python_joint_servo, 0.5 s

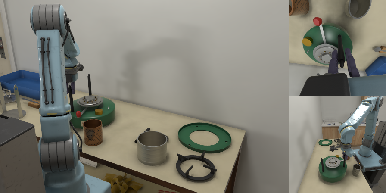R joints -39 17 -5 110 -15 62 172, 417 250 169, 0 0 -100, -40 91 0, 17. Torso joints 455. Camera -472 -569 668, 81 41 -41, 46 -89 1
arm.servo_j([-0.686, 0.293, -0.093, 1.919, -0.258, 1.090, 3.006])
arm.gripper.move(0.017)
torso.move(0.455)

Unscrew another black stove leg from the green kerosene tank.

arm.servo_j([-0.686, 0.293, -0.093, 1.919, -0.257, 1.089, 3.006])
arm.gripper.move(0.000)
